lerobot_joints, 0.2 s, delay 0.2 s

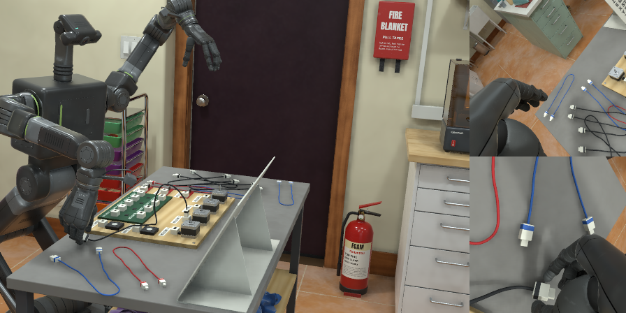R joints 107 36 -118 49 -79 91 -107, 574 -386 884, -39 38 -84, 26 -83 -50, 15, tips 15 26 124, 15 67 125, 7 44 74, -10 40 66, -21 39 59. L joints 4 137 39 99 124 -77 35, 406 267 1261, 0 0 -100, -100 0 0, 96, tips 15 12 123, 21 -106 124, 4 -106 125, -13 -107 122, -28 -104 102. Torso joints 230. Base. Camera 1737 -1403 1498, -55 80 -25, 81 58 5
{"right_j1.pos": 106.7, "right_j2.pos": 36.4, "right_j3.pos": -118.2, "right_j4.pos": 48.5, "right_j5.pos": -78.7, "right_j6.pos": 90.7, "right_j7.pos": -106.9, "right_grip.pos": 15, "right_thumb_x.pos": 14.7, "right_thumb_y.pos": 25.7, "right_thumb_z.pos": 124.0, "right_index_x.pos": 15.0, "right_index_y.pos": 67.4, "right_index_z.pos": 124.9, "right_middle_x.pos": 6.6, "right_middle_y.pos": 43.7, "right_middle_z.pos": 74.4, "right_ring_x.pos": -9.9, "right_ring_y.pos": 40.3, "right_ring_z.pos": 66.4, "right_little_x.pos": -20.9, "right_little_y.pos": 39.4, "right_little_z.pos": 59.2, "left_j1.pos": 3.9, "left_j2.pos": 136.6, "left_j3.pos": 39.3, "left_j4.pos": 98.7, "left_j5.pos": 123.5, "left_j6.pos": -76.6, "left_j7.pos": 35.1, "left_grip.pos": 100, "left_thumb_x.pos": 15.0, "left_thumb_y.pos": 12.0, "left_thumb_z.pos": 123.1, "left_index_x.pos": 21.1, "left_index_y.pos": -105.6, "left_index_z.pos": 124.2, "left_middle_x.pos": 4.0, "left_middle_y.pos": -106.2, "left_middle_z.pos": 125.3, "left_ring_x.pos": -12.6, "left_ring_y.pos": -106.9, "left_ring_z.pos": 121.5, "left_little_x.pos": -28.1, "left_little_y.pos": -104.4, "left_little_z.pos": 102.2, "t1.pos": 230.1, "forward.pos": 0.0, "left.pos": 0.0, "turn_left.pos": 0.0}

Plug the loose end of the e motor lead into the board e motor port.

{"right_j1.pos": 106.4, "right_j2.pos": 36.7, "right_j3.pos": -118.0, "right_j4.pos": 49.0, "right_j5.pos": -78.4, "right_j6.pos": 90.4, "right_j7.pos": -106.8, "right_grip.pos": 16, "right_thumb_x.pos": 14.6, "right_thumb_y.pos": 27.7, "right_thumb_z.pos": 124.4, "right_index_x.pos": 15.0, "right_index_y.pos": 66.6, "right_index_z.pos": 125.7, "right_middle_x.pos": 6.6, "right_middle_y.pos": 43.7, "right_middle_z.pos": 74.5, "right_ring_x.pos": -10.0, "right_ring_y.pos": 40.4, "right_ring_z.pos": 66.6, "right_little_x.pos": -20.9, "right_little_y.pos": 39.6, "right_little_z.pos": 58.8, "left_j1.pos": 3.9, "left_j2.pos": 136.6, "left_j3.pos": 39.3, "left_j4.pos": 98.7, "left_j5.pos": 123.5, "left_j6.pos": -76.5, "left_j7.pos": 35.1, "left_grip.pos": 100, "left_thumb_x.pos": 15.0, "left_thumb_y.pos": 12.0, "left_thumb_z.pos": 123.1, "left_index_x.pos": 21.1, "left_index_y.pos": -105.6, "left_index_z.pos": 124.2, "left_middle_x.pos": 4.0, "left_middle_y.pos": -106.2, "left_middle_z.pos": 125.3, "left_ring_x.pos": -12.6, "left_ring_y.pos": -106.9, "left_ring_z.pos": 121.5, "left_little_x.pos": -28.2, "left_little_y.pos": -104.4, "left_little_z.pos": 102.2, "t1.pos": 230.0, "forward.pos": 0.0, "left.pos": 0.1, "turn_left.pos": 0.0}
